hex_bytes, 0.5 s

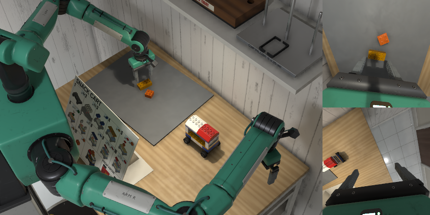R 236 1258 763, 0 100 0, 43 0 -91, 110. L -176 1501 1407, -1 100 0, -86 -1 -52, 63. Base. Camera 1580, -5 78 63, 100 6 0

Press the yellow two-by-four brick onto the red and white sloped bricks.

80580580580080080000080780B8858008008006E1800800800
